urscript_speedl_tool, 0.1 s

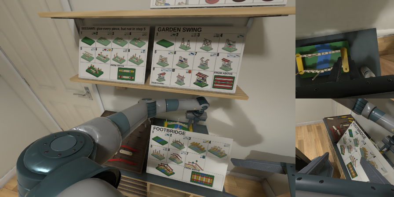R 270 403 122, -53 71 47, 66 0 75, 113. L 336 667 541, 3 99 13, 98 0 -21, 21. Base. Head 42 36. Camera 746, 0 59 81, 100 0 0

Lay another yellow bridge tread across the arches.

speedl(in_tool([0.000, 0.000, 0.000, 0.00, 0.00, 0.00]), a=5) # right
rq_move(31) # right
speedl(in_tool([-0.005, -0.002, 0.049, -0.02, 0.04, 0.00]), a=5) # left
rq_move(224) # left
set_base([0.000, 0.000, 0.00])
set_head([0.00, 0.00])
